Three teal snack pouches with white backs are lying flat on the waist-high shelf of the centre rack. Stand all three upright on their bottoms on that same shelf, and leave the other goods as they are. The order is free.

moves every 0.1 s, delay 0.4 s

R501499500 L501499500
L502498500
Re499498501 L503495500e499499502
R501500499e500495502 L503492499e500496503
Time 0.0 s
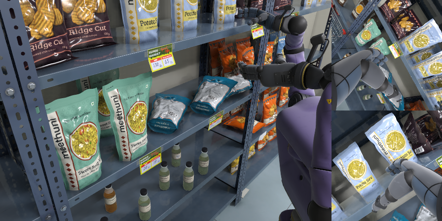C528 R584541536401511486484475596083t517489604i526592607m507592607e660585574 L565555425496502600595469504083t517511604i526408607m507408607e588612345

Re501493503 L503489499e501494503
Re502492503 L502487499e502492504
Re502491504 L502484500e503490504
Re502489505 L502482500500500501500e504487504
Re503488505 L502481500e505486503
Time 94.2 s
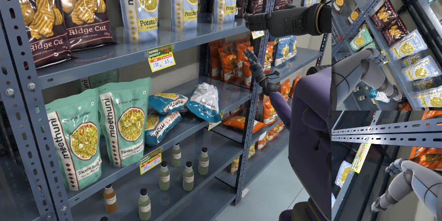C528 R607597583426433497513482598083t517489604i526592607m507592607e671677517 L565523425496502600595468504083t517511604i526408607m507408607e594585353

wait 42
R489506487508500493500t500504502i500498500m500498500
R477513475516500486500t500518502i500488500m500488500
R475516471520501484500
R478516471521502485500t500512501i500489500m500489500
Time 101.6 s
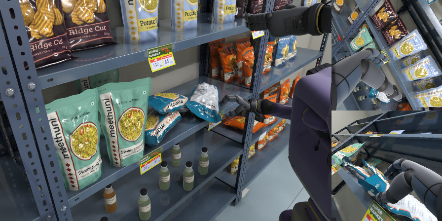C528 R568644527412547498453412499049t517508606i526573607m507573607e686664550 L565523425496502600595468504083t517511604i526408607m507408607e594585353

hold
hold
hold
Rt500502500i500499500m500499500
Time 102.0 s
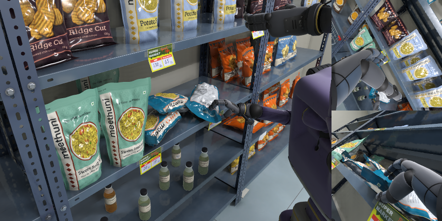C528 R556649528412547497453412499049t517508606i526573607m507573607e676668548 L565523425496502600595468504083t517511604i526408607m507408607e594585353

R500498500t500505500i500495500m500495500
R499498500
Rt500505500i500495500m500495500
R500499499t500504500i500495500m500495500
R500499499t500504500i500495500m500495500
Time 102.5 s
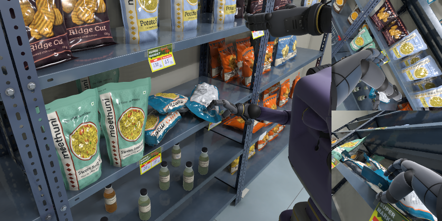C528 R555649528412547497453412499048t517508606i526572607m507572607e674668548 L565523425496502600595468504083t517511604i526408607m507408607e594585353

R500499500t500504500i500495500m500495500
R500499500t500504500i500495500m500495500
R499498500t500504500i500495500m500495500
Rt500504500i500495500m500495500
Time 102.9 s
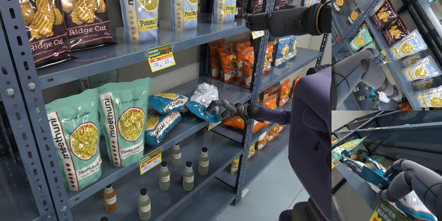C528 R555649528412547497453412499037t517514606i526566607m507566607e674668548 L565523425496502600595468504083t517511604i526408607m507408607e594585353

R500499500t500505500i500495500m500495500
R500499499t500505500i500495500m500495500
R499499499t500506500i500495500m500495500
Rt500506500i500494500m500494500
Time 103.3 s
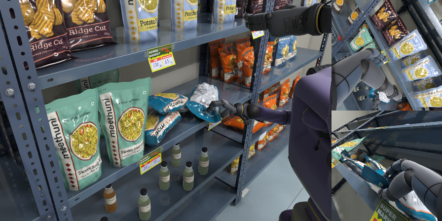C528 R554649528412547497453412499027t517517606i526560607m507560607e673668548 L565523425496502600595468504083t517511604i526408607m507408607e594585353

Rt500506500i500494500m500494500
Rt500507500i500494500m500494500
Rt500507499i500494499m500494499
Rt500508499i500494499m500494499
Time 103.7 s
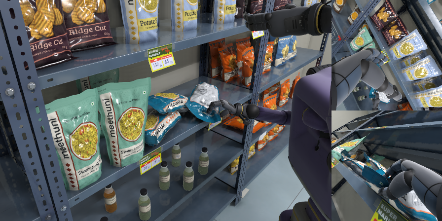C528 R554649528412547497453412499018t517521606i526555607m507555607e673668548 L565523425496502600595468504083t517511604i526408607m507408607e594585353

Rt500508499i500494499m500494499
Ri500495500m500495500
Rt501502499i500495500m500499500
Ri500494499
